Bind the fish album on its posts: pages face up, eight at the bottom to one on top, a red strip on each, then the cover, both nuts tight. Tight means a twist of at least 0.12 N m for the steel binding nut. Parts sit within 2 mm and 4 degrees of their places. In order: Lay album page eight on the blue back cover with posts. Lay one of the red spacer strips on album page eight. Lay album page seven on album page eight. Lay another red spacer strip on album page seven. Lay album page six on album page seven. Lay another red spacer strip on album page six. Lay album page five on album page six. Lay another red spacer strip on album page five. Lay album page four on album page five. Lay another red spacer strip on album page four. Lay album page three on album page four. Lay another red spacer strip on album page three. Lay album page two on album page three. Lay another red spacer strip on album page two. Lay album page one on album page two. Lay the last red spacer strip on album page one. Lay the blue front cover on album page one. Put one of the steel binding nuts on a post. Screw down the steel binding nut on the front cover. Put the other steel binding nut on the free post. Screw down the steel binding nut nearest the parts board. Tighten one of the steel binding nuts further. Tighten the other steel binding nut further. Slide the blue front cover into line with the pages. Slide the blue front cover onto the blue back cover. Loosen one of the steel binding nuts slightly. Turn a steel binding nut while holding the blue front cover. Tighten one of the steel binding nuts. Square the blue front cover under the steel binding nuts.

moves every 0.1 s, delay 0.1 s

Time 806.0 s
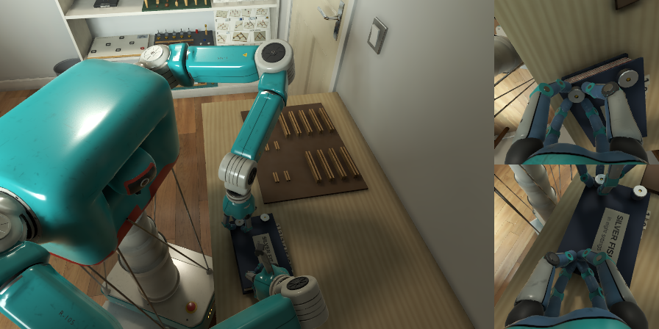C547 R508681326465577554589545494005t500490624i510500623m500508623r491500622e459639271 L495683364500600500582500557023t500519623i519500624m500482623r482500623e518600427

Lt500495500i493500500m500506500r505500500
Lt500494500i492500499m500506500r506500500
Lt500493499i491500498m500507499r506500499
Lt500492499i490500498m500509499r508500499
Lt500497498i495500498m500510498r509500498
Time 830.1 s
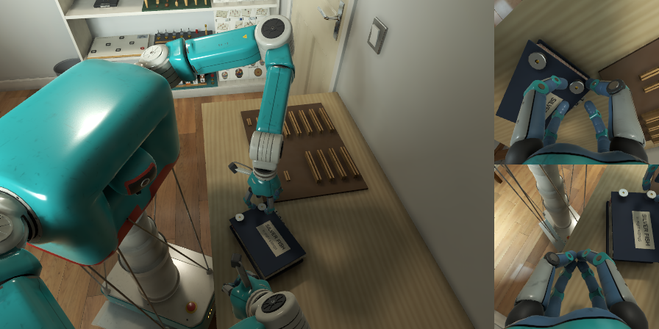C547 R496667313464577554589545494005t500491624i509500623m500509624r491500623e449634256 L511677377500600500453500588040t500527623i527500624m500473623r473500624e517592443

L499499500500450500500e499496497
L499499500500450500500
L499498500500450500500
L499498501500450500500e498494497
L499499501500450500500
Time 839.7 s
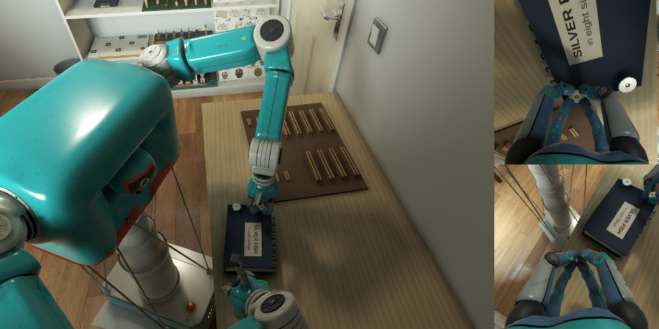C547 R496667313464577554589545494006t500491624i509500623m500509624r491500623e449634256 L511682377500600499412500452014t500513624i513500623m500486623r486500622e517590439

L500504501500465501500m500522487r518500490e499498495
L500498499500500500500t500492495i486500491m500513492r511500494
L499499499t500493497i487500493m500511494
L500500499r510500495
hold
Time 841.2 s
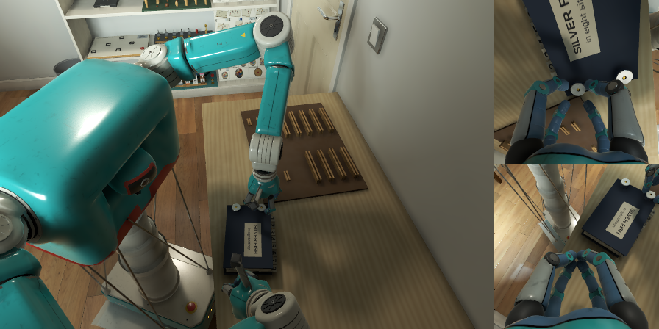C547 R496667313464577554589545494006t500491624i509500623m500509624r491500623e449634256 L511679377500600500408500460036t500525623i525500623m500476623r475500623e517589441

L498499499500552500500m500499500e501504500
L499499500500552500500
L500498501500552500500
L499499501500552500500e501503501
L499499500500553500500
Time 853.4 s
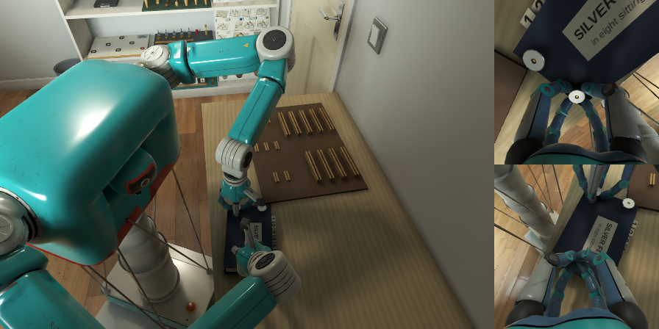C547 R500675338474577559587545480005t500491624i509500623m500509624r491500623e455641266 L493683377500600500501500400023t500519623i518500623m500482623r482500623e518596437

L499499500500475500500t500488494i482500490m500518490r518500490
L499498500500453500500t500489494i483500491m500516491r517500491
L499498500500443500500i482500490m500517490
L500498500500446500500t500489494m500518490r518500490
L500498500500466500500i481500490
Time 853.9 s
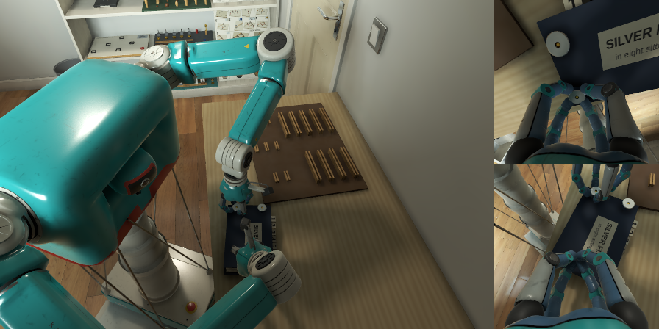C547 R500675338474577559587545480005t500491624i509500623m500509624r491500623e455641266 L493683377500600500556500417019t500517622i516500622m500484622r484500622e518598438

hold
L500498500500498500500
hold
L500498500500496499500e499496497
L499498500500476499500e499496497
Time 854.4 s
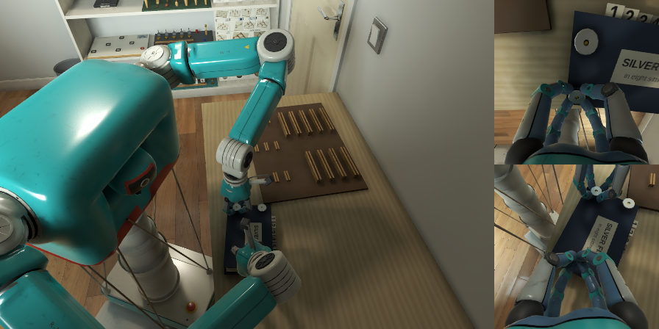C547 R500675338474577559587545480005t500491624i509500623m500509624r491500623e455641266 L493683377499600500578500438019t500517622i516500622m500484622r484500622e519598438

L499498500500454500500
L500498500500445500500
L500498500500443500500
L500498500500443500500
L500498500500443500500e500500500
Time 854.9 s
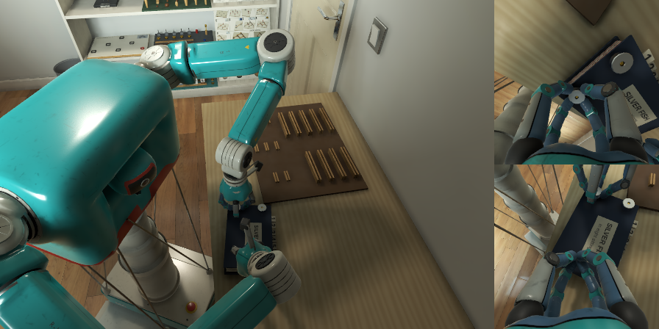C547 R500675338474576559587545480005t500491624i509500623m500509624r491500623e455641266 L493683377500600500599500512019t500517622i516500622m500484622r484500622e519599438

L500498501501443500500
L500498501501442500500
L499498501500442500500
L499498501500443500500e500500501
L499498501500443500500
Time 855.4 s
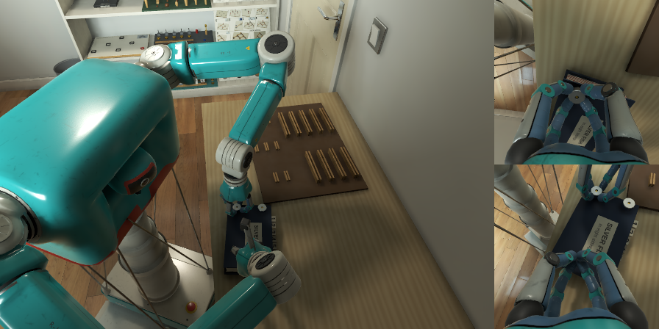C547 R500676338474577559587545480005t500491624i509500623m500509624r491500623e455641266 L493683377500600500535500594019t500517622i516500622m500484622r484500622e519600439

L499498501501442500500
L499498501500443500500
L499498501500443500500
L499498501500443500500e500501501
L499498501500443500500
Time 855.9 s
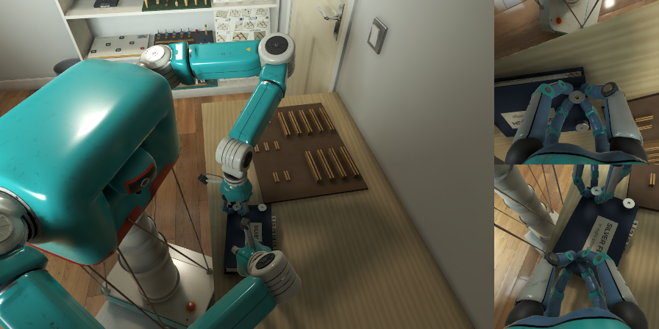C547 R500675338474576559587545480005t500491624i509500623m500509624r491500623e455641266 L493683377500600500433500574019t500517622i516500622m500484622r484500622e519602439

L499498501500443500500
L499498501500442500500
L498498500500442500500e500501500
L498498500500447500500
L499498500500467500500
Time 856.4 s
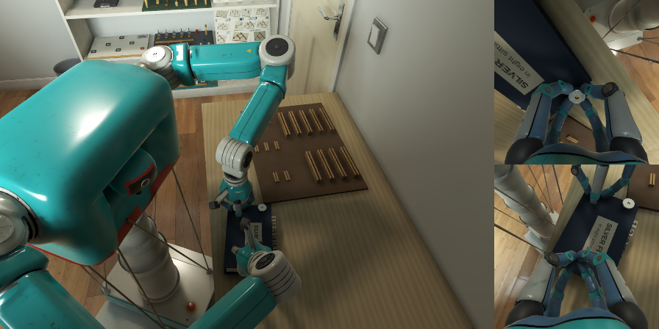C547 R500675338474577559587545480005t500491624i509500623m500509624r491500623e455641266 L493683377500600500403500474019t500517622i516500622m500484622r484500622e519603440

L499498500
hold
L499498500500500500500
R499499500
R499504500
R499510500
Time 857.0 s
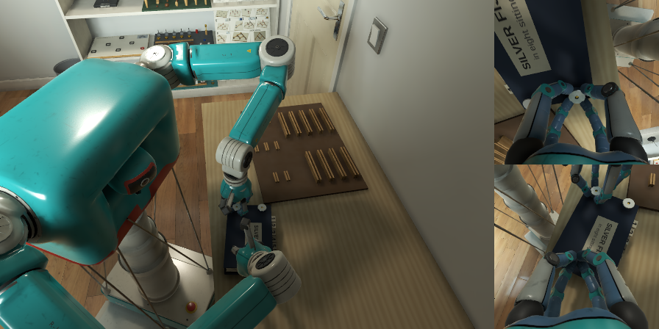C547 R500675338474577559587545480005t500491624i509500623m500509624r491500623e455641266 L493683377500600500415500447019t500517622i516500622m500484622r484500622e519603440

R499510500
R500508500
R500506500
R499504500
R499502501
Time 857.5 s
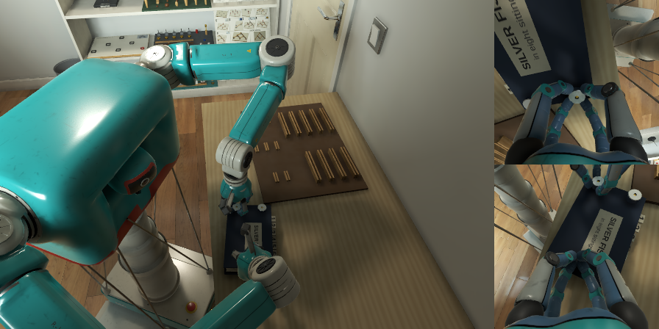C547 R500681337474576559587545480005t500491624i509500623m500509624r491500623e454643267 L493683377500600500415500448019t500517622i516500622m500484622r484500622e519603440

hold
hold
R498500500 L499498500500512500500
L499498500500521500500
L499498500500515500500
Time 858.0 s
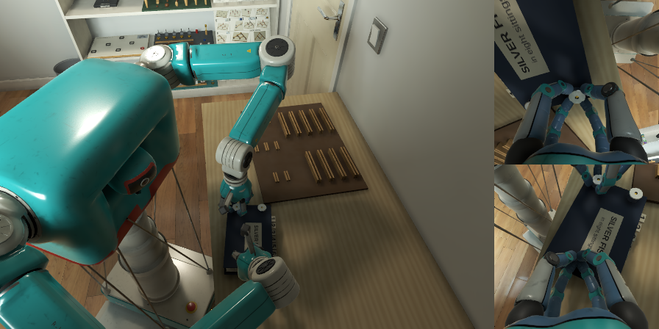C547 R500681337474577559587545480004t500491624i509500623m500508623r491500623e454643267 L493683377500600500409500458019t500517622i516500622m500484622r484500622e519603440

Rm500501500 Lt500488494i481501489
L499498500500501500500
hold
L499498501500502500500
L499498501500512500500
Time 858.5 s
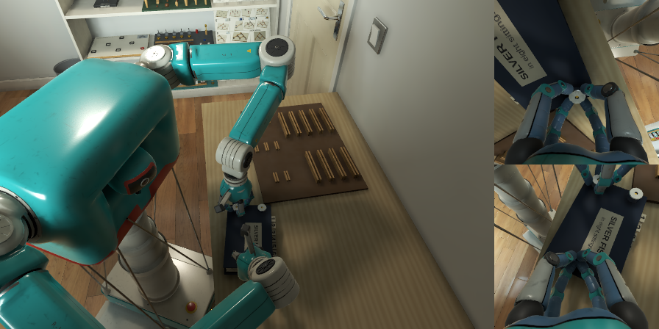C547 R500681337474577559587545480004t500491624i509500623m500508623r492500623e454643267 L493683377500600500406500467019t500517622i516500622m500484622r484500622e519603440

Rr499500501 L499498500500520500500
L499498500500514500500
L499498501500505500500
hold
Rm500501501
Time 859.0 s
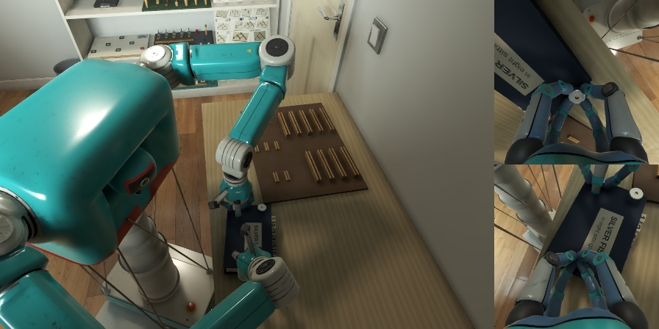C547 R500681337474576559587545480005t500491624i509500623m500508623r492500623e454643267 L493683377500600500401500487019t500517622i516500622m500484622r484500622e519603440

L499498500500502500500
L499498500500512500500e500496499
L499498500500520500500
L499498500500515500500
Rm500502501
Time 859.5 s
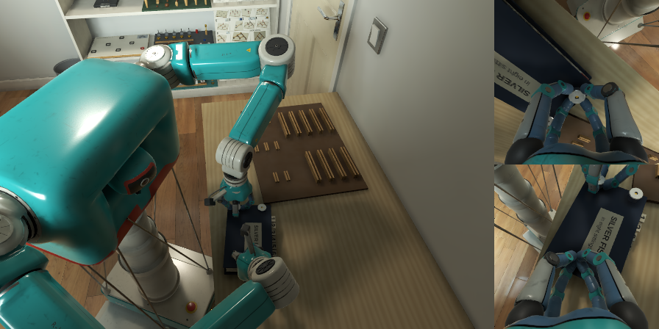C547 R500681337474576559587545480004t500491624i509500623m500508623r492500623e454643267 L493683377500600500400500506019t500517622i516500622m500484622r484500622e519602439

Rr498500501
hold
L499498501500502500500
L499498501500512500500
L499498500500520500500
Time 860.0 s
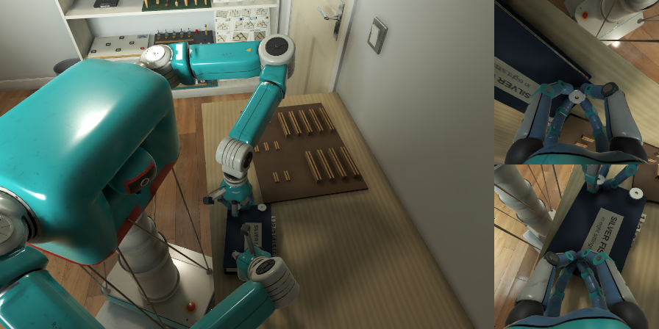C547 R500681337474576559587545480004t500491624i509500623m500508623r492500623e454643267 L493683377500600500401500511019t500517622i516500622m500484622r484500622e519602439

L499498500500514500500
L499498501500505500500
hold
Rr497500500
L499498501500502500500i481501489r518501491
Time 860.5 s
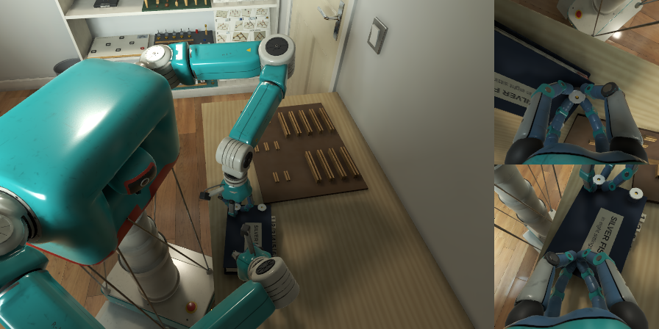C547 R500681337474576559587545480004t500491624i509500623m500508623r492500623e454643267 L493683377500600500404500528019t500517622i516500622m500484622r484500622e519602439

L499498501500512500500
Rm500503501r498500501 L499498500500520500500
L499498500500515500500
hold
L499498501
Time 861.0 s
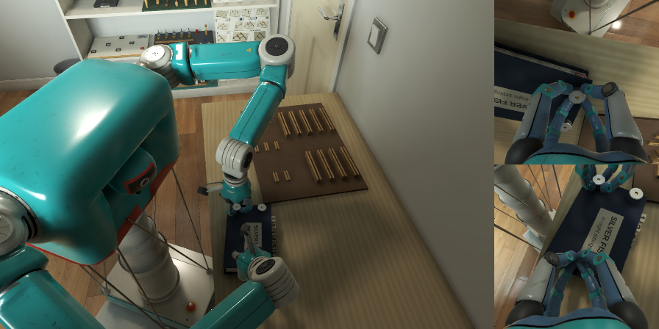C547 R500681337474576559587545480004t500491624i509500623m500508623r491500623e454643267 L493683377500600500412500547019t500517622i516500622m500484622r484500622e519602439

hold
Rr498500502 L499498501500502500500
L499498501500512500500e499496498
L499498501500520500500
L499498501500515500500
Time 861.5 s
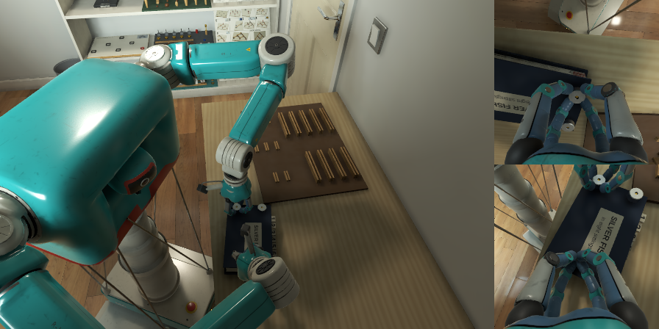C547 R500681337474576559587545480005t500491624i509500623m500509623r491500623e454643267 L493683377500600500418500558019t500517622i516500622m500484622r484500622e519601439

Rr498500501
hold
Li481501489r518501491
L499498501500502500500i481501489r518501491
L499498501500512500500i481501489r518501491
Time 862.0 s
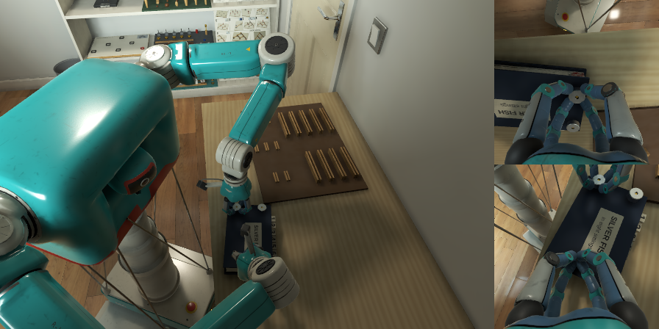C547 R500681337474576559587545480005t500491624i509500623m500509623r491500623e454643267 L493683377500600500424500565019t500517622i516500622m500484622r484500622e519601439

L499498501500520500500i481501488r518501490
L499498501500514500500i481501489r518501490
L499498501500505500500i481501489r518501490
hold
Rm500503502
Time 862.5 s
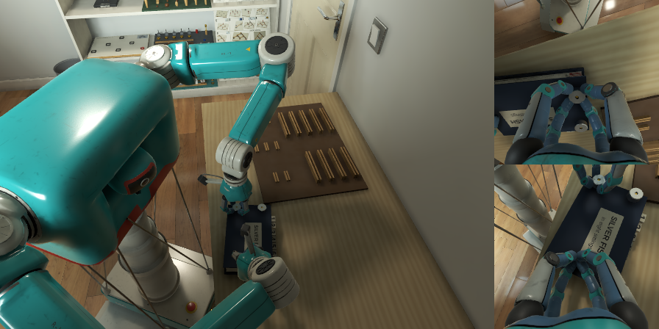C547 R500681337474576559587545480005t500491624i509500623m500509623r491500623e454643267 L493683377500600500439500579019t500517622i516500622m500484622r484500622e519601439

L499498501500502500500
L499498501500511500500
L499498501500520500500
L499498501500515500500i481501489r518501490
hold
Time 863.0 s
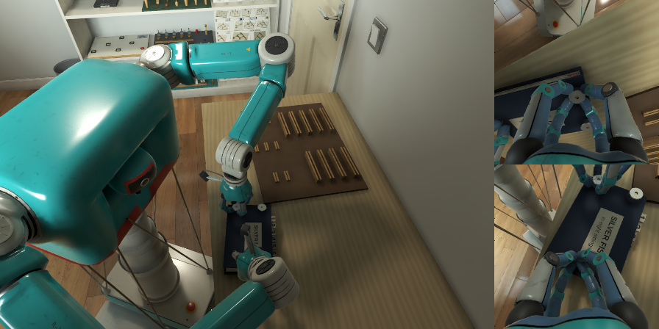C547 R500681337474576559587545480005t500491624i509500623m500509623r491500623e454643267 L493683377500600500455500589019t500517622i516500622m500484622r484500622e519601439

hold
R499501501m500503501
R499502501
R499503501
hold
R499503500 Li481501489r518501490
hold
Rr497500501 Li481501489r518501490
Li481501489r518501490
L499498501500502500500i481501489r518501490
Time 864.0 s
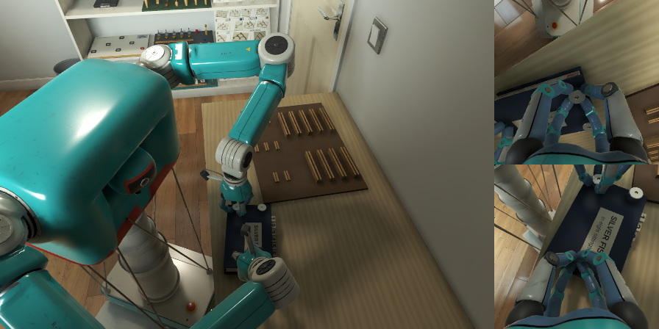C547 R500682337474576559587545480004t500491624i509500623m500508623r492500623e454643267 L493683377500600500457500590019t500517622i516500622m500484622r484500622e519601439

Rm500504502 L499498501500511500500i481501489r518501490e499495498
L500498501500520500500i481501489r518501490
L499498500500515500500i481501489r518501490
Li481501489r518501490
Rr496500502 Li481501489r518501490
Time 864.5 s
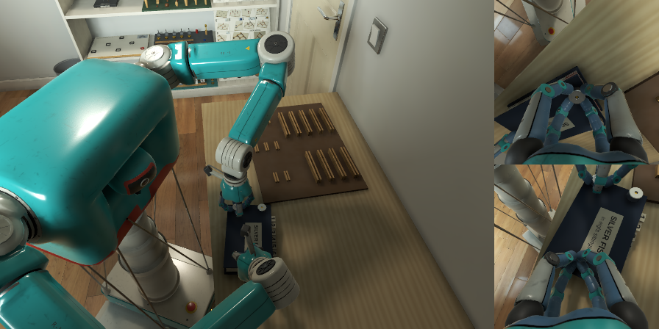C547 R500682337474576559587545480004t500491624i509500623m500508623r492500623e454644267 L493683377500600500476500597019t500517622i516500622m500484622r484500622e519600439

Rm500505503 Li481501489r518501490
L500498501500503500500i481501489r518501490
L500498501500515500500i481501489r518501490
L499498501500525500500i481501489m499518491r518501490
L499498500500518500500i481501489m499518491r518501490
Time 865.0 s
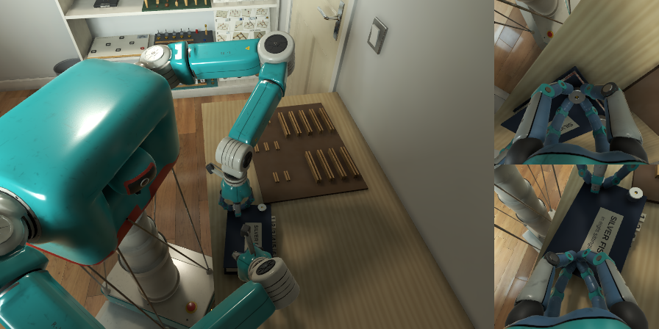C547 R500682337474576559587545480004t500491624i509500623m500508623r492500623e454644267 L493683377500600500491500600019t500517622i516500622m500484622r484500622e519600439

Li481501489m499518490r518501490
L500498501500501500500i481501489m499518490r518501490
Rm500506503 Li481501489m499518490r518501490
Rr496500503 Li481501489m499518490r518501490
L500498500500502500500i481501489m499518490r518501490
L500498500500515500500i481501489m499518490r518501490
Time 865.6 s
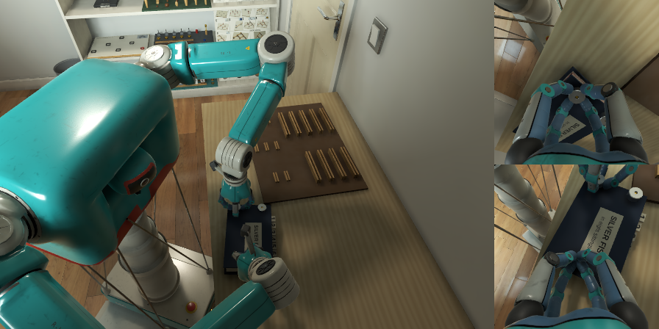C547 R500682337474576559587545480004t500491624i509500623m500508623r492500623e454644267 L493683377500600500502500600019t500517622i516500622m500484622r484500622e519600439

R498503501m500507502r495500502 L499498500500525500500i481501489m499518490r518501490
L499498500500518500500i481501489m499518490r518501490
L500498501500507500500i481501489m499518490r518501490
Li481501489m499518490r518501490
Rr494500502 Li481501489m499518490r518501490
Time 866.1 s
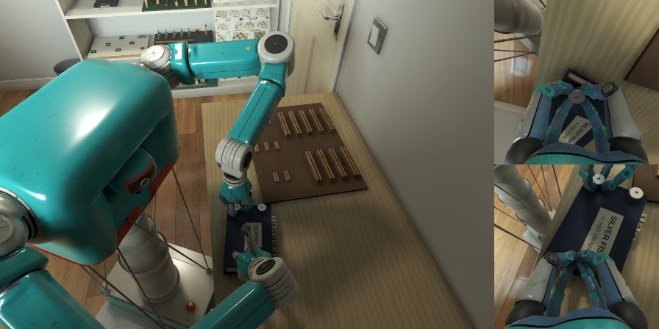C547 R500682337474576559587545480004t500491624i509500623m500508623r492500623e454644267 L493683377500600500528500596019t500517622i516500622m500484622r484500622e519600439

Rm500507503 L500498500500502500500i481501489m499518490r518501490
L500498500500514500500i481501489m499518490r518501490
Rr494500503 L500498500500525500500i481501489m499518490r518501490e499495498
L500498500500519500500i481501489m499518490r518501490
Li481501489m499518490r518501490
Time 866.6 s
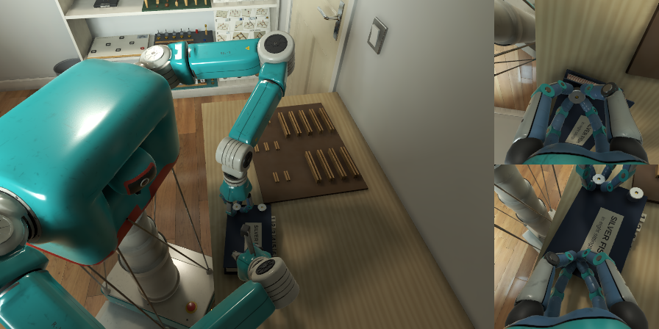C547 R500682337474577559587545480004t500491624i509500623m500508622r492500623e454644267 L493683377500600500547500588019t500517622i516500622m500484622r484500622e519599438

Li481501489m499518490r518501490
Rm500508504 Li481501489m499518490r518501490
L500498500500502500500i481501489m499518490r518501490
Rr493500503 L500498500500515500500i481501489m499518490r518501490
L500498500500525500500i481501489m499518490r518501490
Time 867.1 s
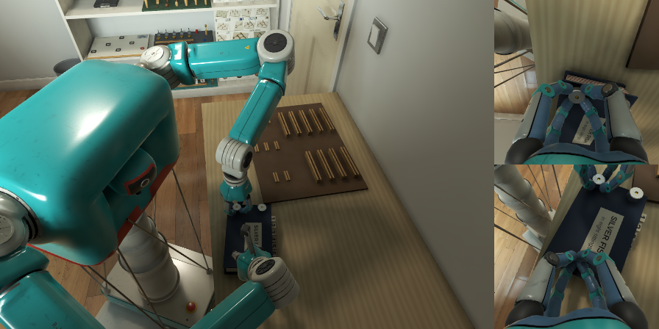C547 R500682337474577559587545480004t500491624i509500623m500508623r492500623e454644267 L493683377500600500553500585019t500517622i516500622m500484622r484500622e519599438

L500498500500518500500i481501489m499518490r518501490
L500498500500507500500i481501489m499518490r518501490
Li481501489m499518490r518501490
Li481501489m499518490r518501490
L500498500500502500500i481501489m499518490r518501490
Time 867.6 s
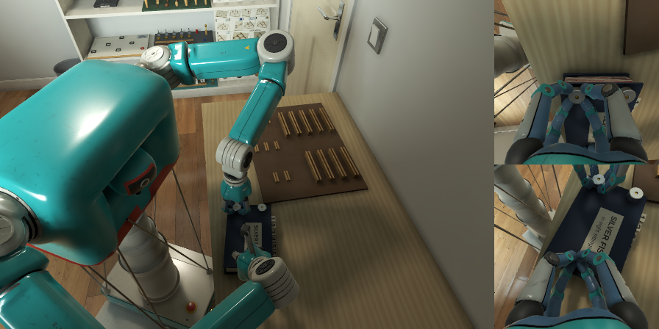C547 R500681337474577559587545480004t500491624i509500623m500508623r492500623e454644267 L493683377500600500573500569019t500517622i516500622m500484622r484500622e519599438

Rm500509504 L500498500500514500500i481501489m499518490r518501490
L500498500500525500500i481501489m499518490r518501490
L500498500500519500500i481501489m499518490r518501490
Rr492500503 Li481501489m499518490r518501490
Li481501489m499518490r518501490
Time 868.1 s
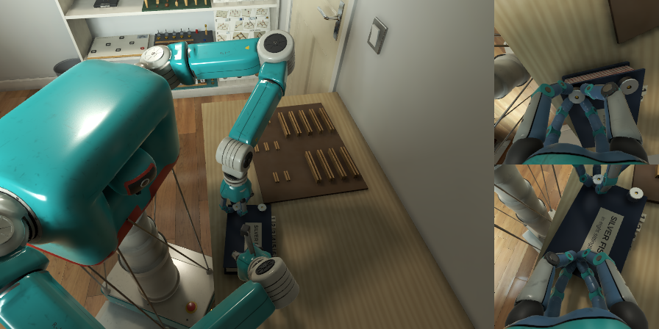C547 R500681337474577559587545480004t500491624i509500623m500508623r492500623e454644267 L493683377500600500588500548019t500517622i516500622m500484622r484500622e519599438

Li481501489m499518490r518501490
L500498500500502500500i481501489m499518490r518501490
Rr492500504 L500498500500515500500i481501489m499518490r518501490e500496500
Rm500510504 L500498500500525500500i481501489m499518490r518501490
L499498500500519499500i481501489m499518490r518501490
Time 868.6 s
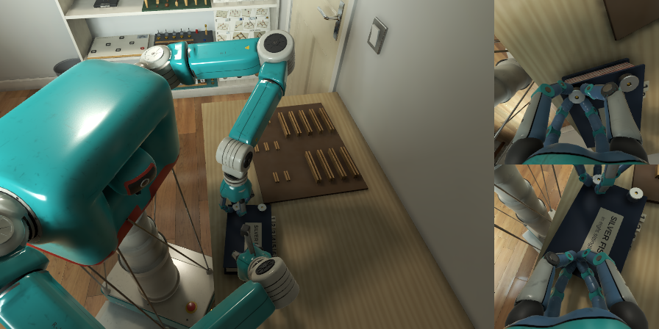C547 R500681337474576559587545480004t500491624i509500623m500508623r491500623e454644267 L493683377499600500592501539019t500517622i516500622m500484622r484500622e519599438

Li481501489m499518490r518501490
Li481501489m499518490r518501490
Li481501489m499518490r518501490
L500497500500502500500i481501489m499518490r518501490
L500497500500514500500i481501489m499518490r518501490
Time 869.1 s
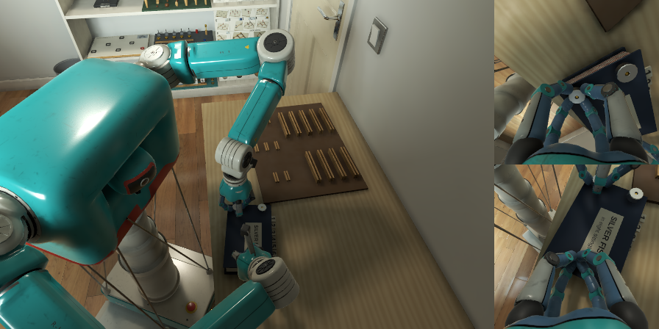C547 R500681337474576559587545480005t500491624i509500623m500509623r491500623e454643267 L493683377500600500597500523019t500517622i516500622m500484622r484500622e519598438

Rr492500503 L500498500500525500500i481501489m499518490r518501490
L500498500500519500500i481501489m499518490r518501490
Li481501489m499518490r518501490
Li481501489m499518490r518501490
Li481501489m499518490r518501490
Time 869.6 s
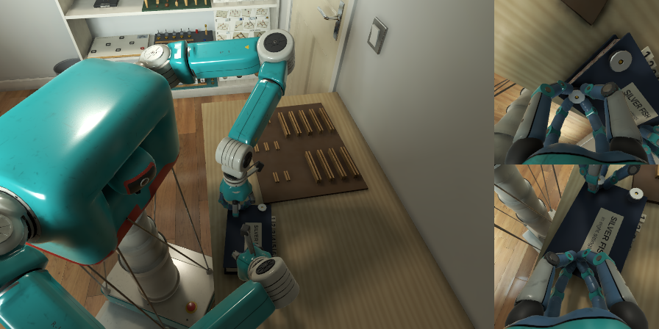C547 R500681337474576559587545480005t500491624i509500623m500508623r491500623e454643267 L493683377500600500600500497019t500517622i516500622m500484622r484500622e519599438

L500497500500496500500i481501489m499518490r518501490
L500497500500476500500i481501489m499518490r518501490
R499502500m500510504 L499498500500454500500i481501489m499518490r518502490e500500500
R499501500 L499498500500445500500i481501489m499518490r518502490
L500497500500443500500i481502490r518502490
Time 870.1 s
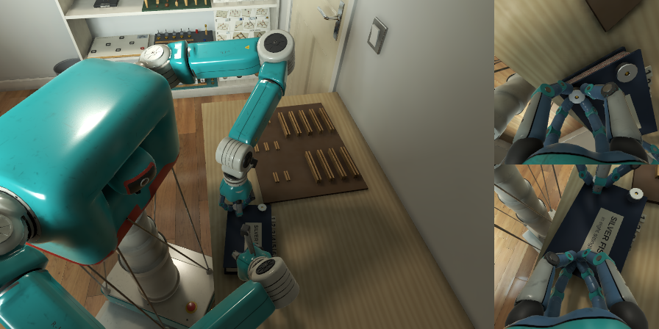C547 R500681337474576559587545480005t500491624i509500623m500509623r491500623e454643267 L493683377500600500594500533019t500517622i516500622m500484622r484500622e519599438

R498500500r492500503 L500497500500442500500i481502490r518502490e500499501
L499498500501443500500i481502489m499518490r518502490
R499501500 L499498500501443500500i481502489m499518490r518502490
L499497501500443500500i481502489m499518490r518502490
L499497501500443500500i481502490r518502490
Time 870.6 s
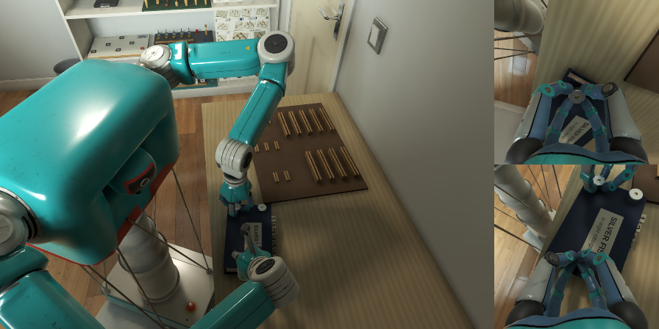C547 R500681337474576559587545480006t500491624i509500623m500510624r490500624e454643267 L493683377500600500515500599019t500517622i516500622m500484622r484500622e519600438

Rr494500503 L499498500500447500500i481502489m499518490r518502490e500500500
Rm500508503 L499498500500467500500i481502489m499518490r518502490
Rr495500502 L499497501500488500500i481502489m499518490r518502490
Li481502489m499518490r518502490
Li481502489m499518490r518502490
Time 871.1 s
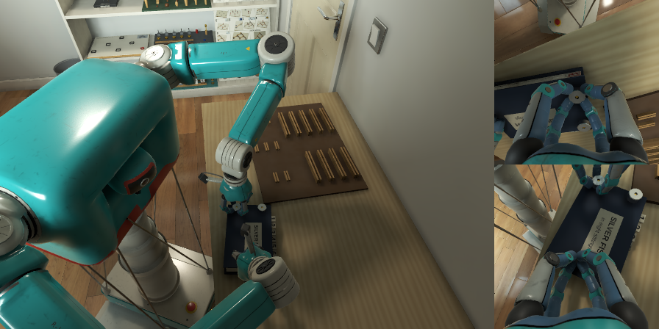C547 R500681337474576559587545480006t500491624i509500623m500510624r490500624e454643267 L493683377500600500445500583019t500517622i516500622m500484622r484500622e519600439

Rm500507503 L499498500i481502489m499518490r518502490
Rm500507502r496500502 L499499500i481502489m499518490r518502490
Rm500506502 L499501501i481502490r518502490
L499503501i481502490r518502490
Rr497500501 L499504501i481502490r518502490
L499504501i481502490m499518491r518502490
Rm500505502 Li481502490m499517491r518502491
Li481502490m499517491r518502491
Rr498500501 Li481502490m499517491r518502491
Rm500504502 L499504501500502501500i481502490m499517491r518502491
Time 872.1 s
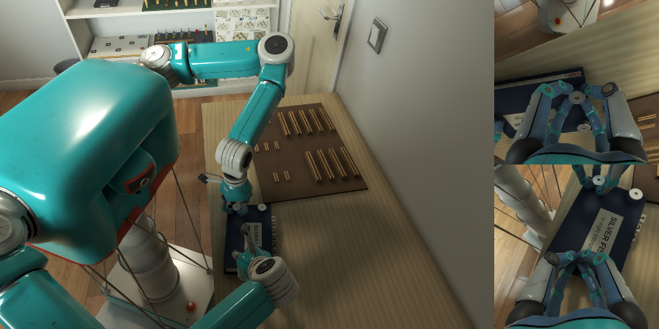C547 R500681337474576559587545480006t500491624i509500623m500510624r490500624e454643267 L493683377500600500445501583019t500517622i516500622m500484622r484500622e519601439

L499504501500512501500i481502490m499517491r518502491
L499504501500520500500i481502490m499517491r518502491
Rr499500501 L499504500501515500500i481502490m499517491r518502491
Rm500503502 Li481502490m499517491r518502491
Li481502490m499517491r518502491
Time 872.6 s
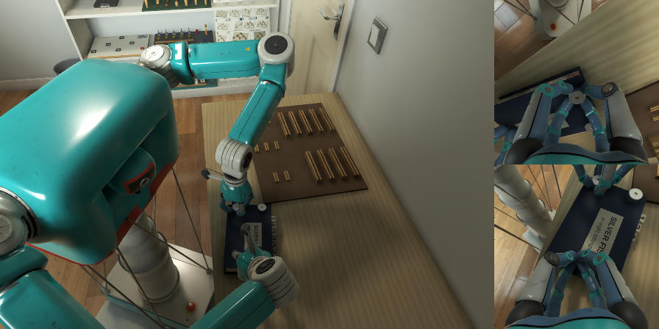C547 R500681337474577559587545480006t500491624i509500623m500510624r490500624e454643267 L493683377500600500463500593019t500517622i516500622m500485622r484500622e519601439

Li482502490m499517491r518502491
Rm500503501r499500500 L499504501500502500500i481502490m499517491r518502491
L499504501500512500500i482502490m499517491r518502491
Rr499500500 L499504501500521501500i482502490m499517491r518502491
L499504501500516501500i482502490m499517491r518502491
Li482502490m499517491r518502491
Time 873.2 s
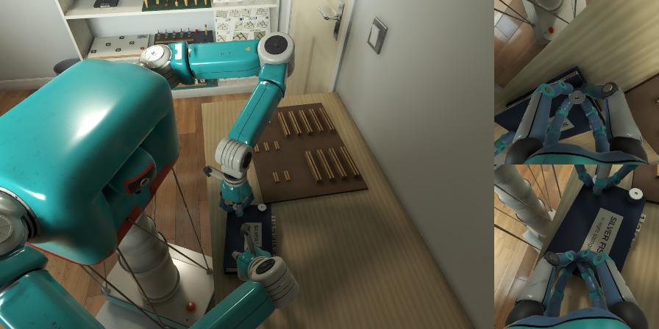C547 R500681337474577559587545480005t500491624i509500623m500509623r491500623e454643267 L493683377500600500478500598019t500517622i516500622m500484622r484500622e519601439

Li482502490m499517491r518502491
Rr500500501 Li482502490m499517491r518502491
Rm500503501 L499504501500503500500i482502490m499517491r518502491
L499503501500515500500i482502490m499517491r518502491
L500502501500527500500i482502490m499517491r518502490e499497497
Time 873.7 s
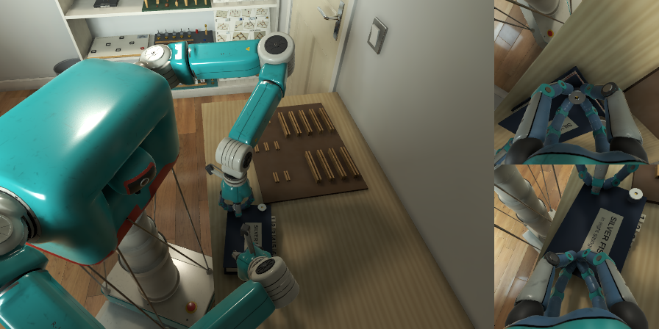C547 R500681337474577559587545480005t500491624i509500623m500509623r491500623e454643267 L493683377500600499485501599019t500517622i516500622m500484622r484500622e519601439

Rr499500500 L500501501501533500500t500488493i482502490m499517491r518502490
L499500501501535500500i481502490m499517491r518502490
L500500501500535501500i481502490m499517491r518502491
Rm500503502 L500499500500533500500i481502490m499517491r518502491
L500499500500520500500t500488494i481502490m499517491r518502491
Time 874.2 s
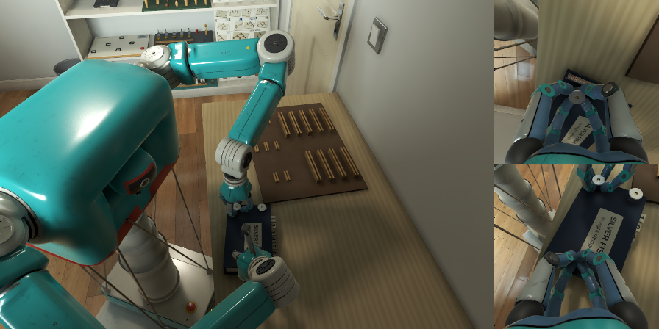C547 R500681338474576559587545480005t500491624i509500623m500509623r492500623e454644267 L493683377500600500542500591019t500517621i516500622m500484622r484500622e519599438

L500499500500507500500i481502490m499517491r518502490
Li481502490m499517491r518502490
Li481502489m499517491r518502490
L499499501500503500500i481502490m499517491r518502491
L499499501500515500500i481502490m499517491r518502491
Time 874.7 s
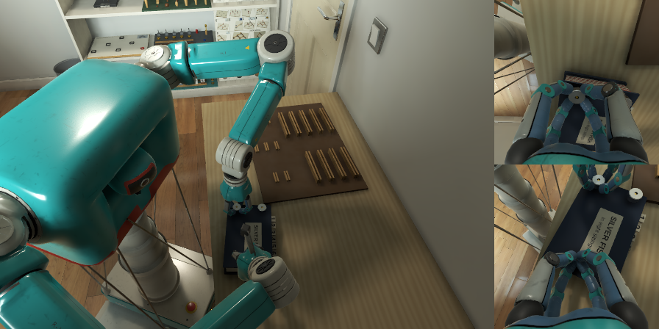C547 R500681337474577559587545480005t500491624i509500623m500509623r491500623e454644267 L493683377500600500558500582019t500517622i516500622m500484622r484500622e519599438

L500499500500527500500i481502490m499517491r518502491e499496497
L500499500500533500500i481502490m499517491r518502490
L500499500500534500500i481502490m499517491r518502490
Rr499500500 L500499500500534500500i481502489m499517491r518502490
L500499500500532500500i481502489m499517491r518502490
